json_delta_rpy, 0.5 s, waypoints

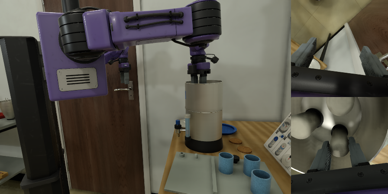R 550 -80 284, 1 0 -100, 8 -100 0, 39. L 323 386 313, 0 0 -100, 0 100 0, 94. Base. Camera 47 -699 398, 35 92 -17, 93 -37 -6

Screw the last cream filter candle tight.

{"right": {"position": {"x": 1.8, "y": -2.5, "z": -13.9}, "rotation": {"roll": 0.0, "pitch": 0.5, "yaw": -4.8}, "grip": 0.35}, "left": {"position": {"x": 2.0, "y": 0.1, "z": -0.8}, "rotation": {"roll": 0.2, "pitch": 0.0, "yaw": 0.2}}, "base": {"forward": 0.1, "left": 0.0, "turn_left": 0.0}}
